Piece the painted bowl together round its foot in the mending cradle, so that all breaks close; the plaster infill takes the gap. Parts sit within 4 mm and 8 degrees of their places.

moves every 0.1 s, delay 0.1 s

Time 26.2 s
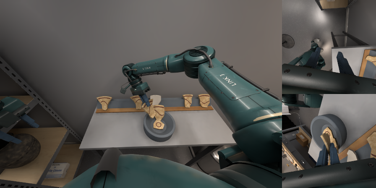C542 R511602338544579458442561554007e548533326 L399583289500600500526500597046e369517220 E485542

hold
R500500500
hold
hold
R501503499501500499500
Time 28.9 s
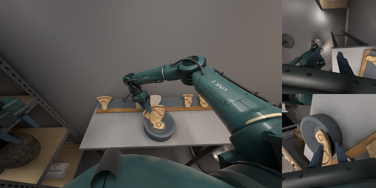C542 R512614338547579460442561554032e546540326 L399583289500600500526500597046e369517220 E485542

R494482506508506502515
R494483508512508503500
R493483510514510504500
R491483512515511504500e509479498
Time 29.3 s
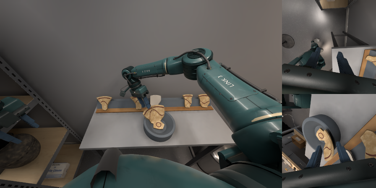C542 R509606340542585467445552565045e548533326 L399583289500600500526500597046e369517220 E485542

R491485514514511505500e506481498
R491487516513510505500
R490490519513511506500
R489494521513511506500
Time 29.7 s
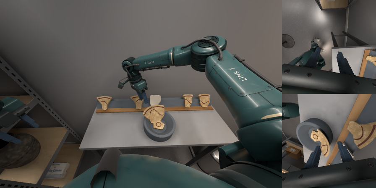C542 R505599346531593480454533583047e552525326 L399583289500600500526500597046e369517220 E485542

R490498521513511507500
R491502522512511507500
R492506521512512508500
R492510520511512508500
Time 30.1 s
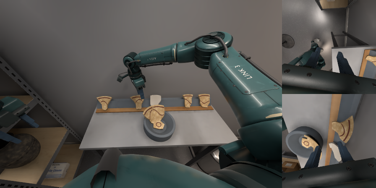C542 R501598356519598494467512594047e553523325 L399583289500600500526500597046e369517220 E485542

R493513518511511508500
R494515517511511509500
R495516513510511509500
R497515510508510508500
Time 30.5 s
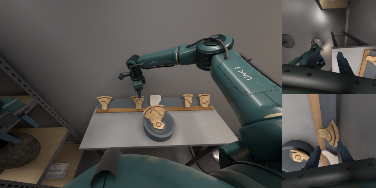C542 R498603364507599509484493599047e556525326 L399583289500600500526500597046e369517220 E485542

R497513507506507506500
R498510504504504504500
R500507502
hold
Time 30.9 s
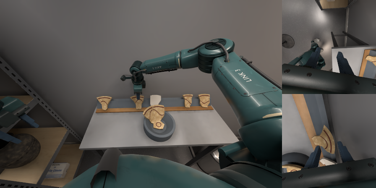C542 R496609367500598517497483598047e559528326 L399583289500600500526500597046e369517220 E485542

hold
hold
R499506501
R499513503501500500500
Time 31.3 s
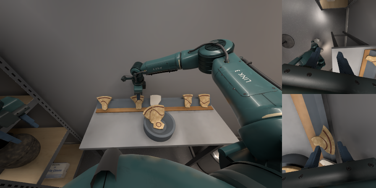C542 R497610367499598518497482598047e559528326 L399583289500600500526500597046e369517220 E485542

R500517504
R500518504
R500515502
R500511502
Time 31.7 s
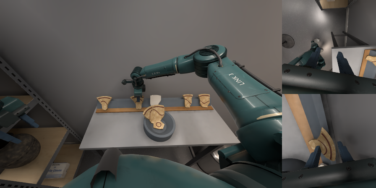C542 R496617369499598518497482598047e557532326 L399583289500600500526500597046e369517220 E485542

hold
hold
R500500500
R500500500500500500460
R500500500500500500460
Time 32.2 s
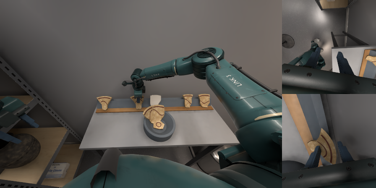C542 R496619369499598519497481598047e556534327 L399583289500600500526500597046e369517220 E485542

R500500500500500500460
R500500501500500500461
hold
hold
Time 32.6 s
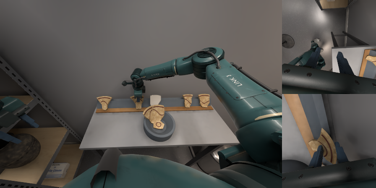C542 R496619369499598517497483598032e556534327 L399583289500600500526500597046e369517221 E485542

hold
hold
R500499499
R500495496
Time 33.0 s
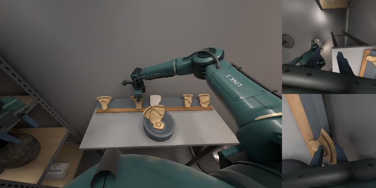C542 R496619369499599516497484599031e556534327 L399583289500600500526500597046e369517221 E485542

R500494494
R500494493
R501494491e504490499
R501495490e505488498
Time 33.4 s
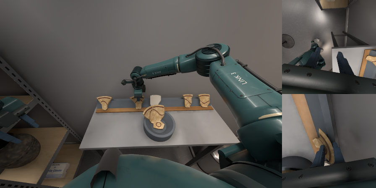C542 R496615365499599517497483598021e558531326 L399583289500600500526500597046e369517221 E485542

R500495490
R500493490
R501489490
R501483491501501501500
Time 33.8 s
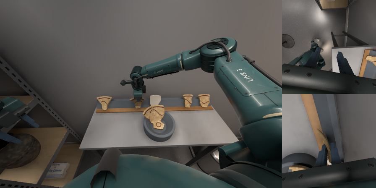C542 R496612359500599517497483599009e560527326 L399583289500600500526500597046e369517221 E485542

R501478490500504503500
R502475487497507505500
R505470486494510507500
R509467485492512509500
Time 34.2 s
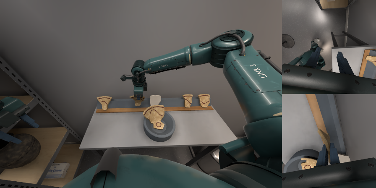C542 R497602355495599515505485599008e565522324 L399583289500600500526500597046e369517221 E485542

R515468484491513509500
R520472483491513509500
R525476484490513508500
R529479486489514508500
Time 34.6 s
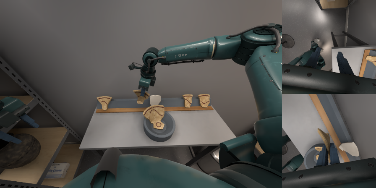C542 R504588347483598504526500597008e579518320 L399583289500600500526500597046e369517220 E485542

R532484487489514508500e539502480
R534488487489513507500
R535493488488513506500
R536498489488513506500
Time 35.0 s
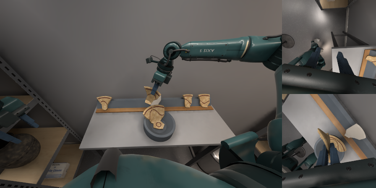C542 R518581342472596493544520588008e597519311 L399583289500600500526500597046e369517220 E485542

R536504490487512506500
R536508491487512505500
R533514492487512505500
R530520493487512505500
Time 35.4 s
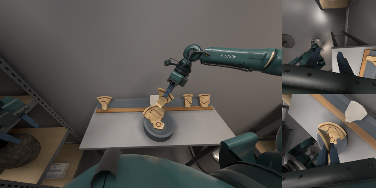C542 R534584337461590481557539572008e611526301 L399583289500600500526500597046e369517220 E485542

R525526494486512504500
R520530495486511503500
R513530497487509502500e501508500
R507527498489508502500e499505502
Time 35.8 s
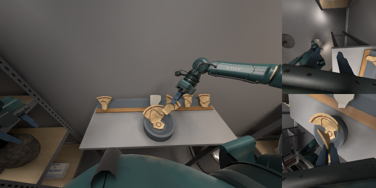C542 R544595335451582471565556551008e617533295 L399583289500600500526500597046e369517220 E485542

R503521499494505501500e498503503
R502515499498502501500
R500507500
hold
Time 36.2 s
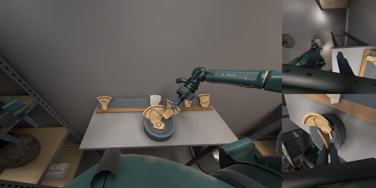C542 R545604334448579467566562543008e616535296 L399583289500600500526500597046e369517220 E485542

hold
hold
R500503500499499499500
R500506499498497499500
R499510498497496498500
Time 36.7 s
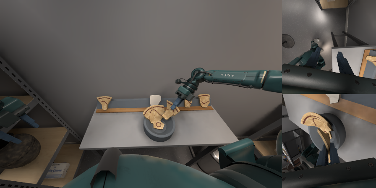C542 R545605334449579466566561543008e616535296 L399583289500600500526500597046e369517221 E485542

R498512498497496498500
R499515499
R500515500
R500514501
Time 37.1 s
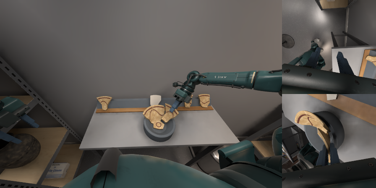C542 R545611334452579461566562544008e613536300 L399583289500600500526500597046e369517220 E485542

R499511500
R498509500
R498506500
hold
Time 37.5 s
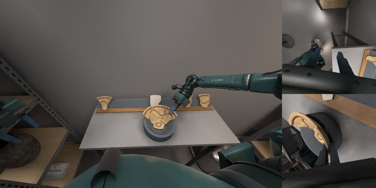C542 R544615334452579461566562544008e611538302 L399583289500600500526500597046e369517220 E485542

hold
R500500501
hold
R500500501500500500524
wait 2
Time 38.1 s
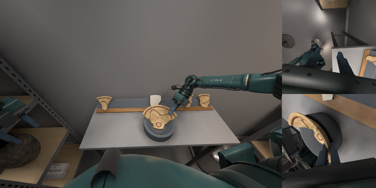C542 R544616334452579461565562544014e611538302 L399583289500600500526500597046e369517221 E485542

hold
hold
hold
R500499500
R502493501
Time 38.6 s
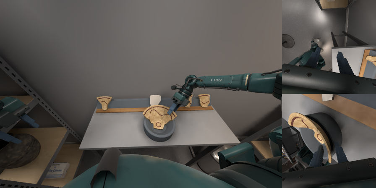C542 R544616334452579461565562544032e611538302 L399583289500600500526500597046e369517220 E485542

R504486503501500500500
R507481505503498499500
R508479507507495499515
R510478509511492498500
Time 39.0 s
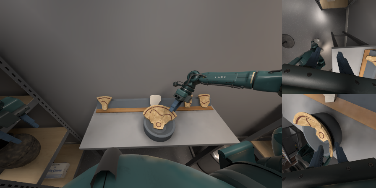C542 R546609336453580463565559547032e612537300 L399583289500600500526500597046e369517220 E485542

R514478511513490498500
R517480513513489497500
R519482515513488497500
R520485517513488497500e503492495
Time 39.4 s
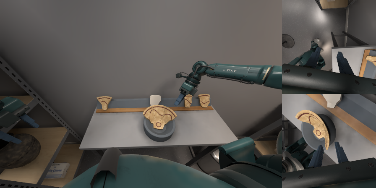C542 R552600341461588473558546567038e615534297 L399583289500600500526500597046e369517221 E485542

R522488518513488496500
R523491518513488495500
R524493519513488495500
R524496520512488495500
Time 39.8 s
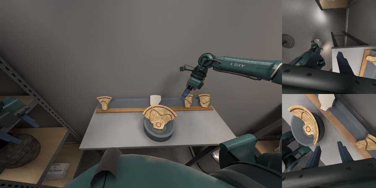C542 R562595348470594485546528584047e617532294 L399583289500600500526500597046e369517221 E485542

R524499520512487494500
R524502520511487493500
R524505521511487493500
R522509520511487493500
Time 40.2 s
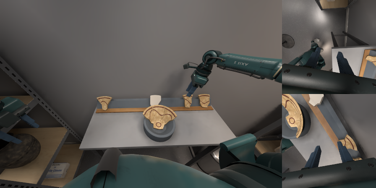C542 R573595357481598497530508595047e618532293 L399583289500600500526500597046e369517221 E485542

R521513519510488492500
R519517518510488492500
R515520517510487492500
R511520513508488492500
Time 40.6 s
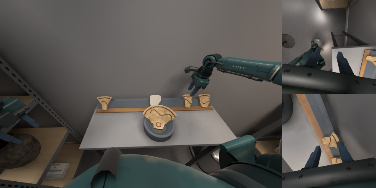C542 R582602366491599510511491599047e618533294 L399583289500600500526500597046e369517220 E485542

R507519509506490493500e497500504
R503516506504494495500
R501511504503498498500
R500507501
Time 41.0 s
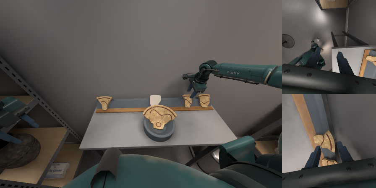C542 R584609369499598517497483598047e616534295 L399583289500600500526500597046e369517220 E485542

R500502500500500500500
hold
hold
R500506502501500500500
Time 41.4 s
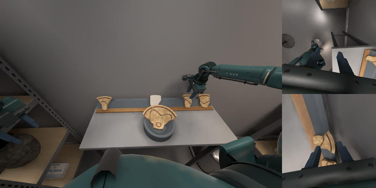C542 R584610369499598518497482598047e616534296 L399583289500600500526500597046e369517220 E485542

R501513503
R501517503
R500517503
R499515503
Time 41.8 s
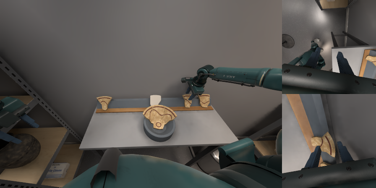C542 R585616371499598518497482598047e615535297 L399583289500600500526500597046e369517220 E485542

R500511502
R500505501
R500501500
R500500500
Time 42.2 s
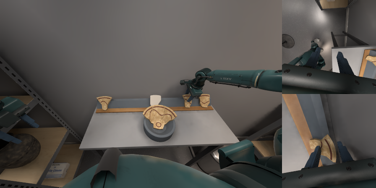C542 R584619371499598518497481598047e614536299 L399583289500600500526500597046e369517220 E485542

R500500500500500500460
R500500500500500500460
R500500500500500500460
R500500502501500500465
hold
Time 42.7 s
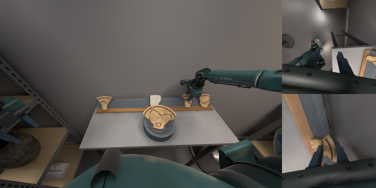C542 R584619371499598518497482598033e614536299 L399583289500600500526500597046e369517221 E485542

hold
hold
hold
R500499500
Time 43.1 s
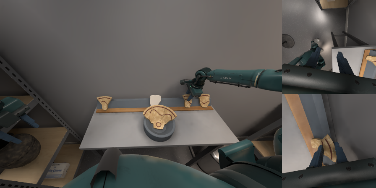C542 R584619371499599517497483599031e614536299 L399583289500600500526500597046e369517221 E485542

R500495497
R501493494
R501494492
R501494491
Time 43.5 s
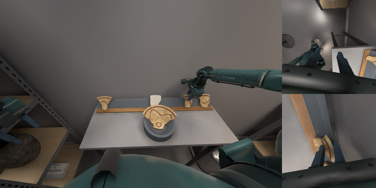C542 R584616368499598517497483598023e616536297 L399583289500600500526500597046e369517221 E485542

R502494490
R502494490
R501493490
R501488490
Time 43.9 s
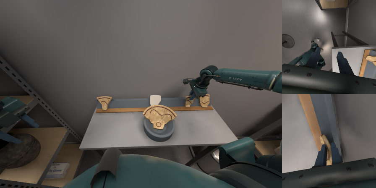C542 R585612363499598518497482598012e619536292 L399583289500600500526500597046e369517221 E485542

R501481491502499499500
R500476490501496497500
R497474487500492495500
R492472485499487492500
